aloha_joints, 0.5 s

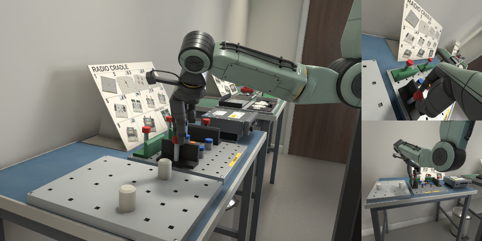R joints 27 1 103 -39 -98 75, 395 -300 920, -3 -2 -100, -34 -94 3, 10, tips 15 36 148, 22 75 150, 8 54 84, -13 50 75. Torso joints 789. Base. Camera 737 384 1157, -44 -87 -24, -90 44 5
[0.463, 0.021, 1.801, -0.682, -1.709, 1.312, 0.09, 0.015, 0.036, 0.148, 0.022, 0.075, 0.150, 0.008, 0.054, 0.084, -0.013, 0.050, 0.075, 0.789, 0.000, 0.000, 0.000]

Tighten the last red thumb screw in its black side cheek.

[0.462, 0.025, 1.799, -0.682, -1.710, 1.316, 0.14, 0.019, 0.031, 0.149, 0.021, 0.080, 0.150, 0.008, 0.054, 0.085, -0.013, 0.050, 0.075, 0.789, 0.000, 0.000, 0.000]
